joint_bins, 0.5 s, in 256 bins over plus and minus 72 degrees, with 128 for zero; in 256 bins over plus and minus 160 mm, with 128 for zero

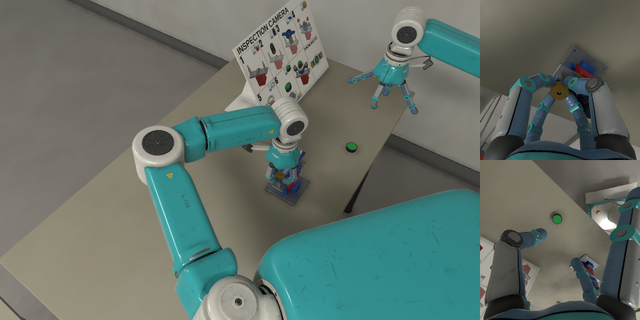R joints 86 61 -60 91 98 -102 -74, 498 -276 219, 0 0 -100, -55 84 0, 50, tips 0 -32 123, 93 0 111, 0 32 123, -95 0 110. L joints 93 33 -78 101 -85 85 110, 406 40 113, 0 0 -100, 92 40 0, 20, tips 0 16 123, 17 0 123, 0 -17 123, -16 0 123. Torso joints 406. Camera -109 305 897, 60 -18 -78, -29 -96 0

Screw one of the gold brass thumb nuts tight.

128 128 128 128 128 128 128 102 128 128 128 128 128 128 128 128 128 128 128 128 126 128 130 128 127 130 36 10 128 128 128 128 128 128 128 128 128 128 128 128 128
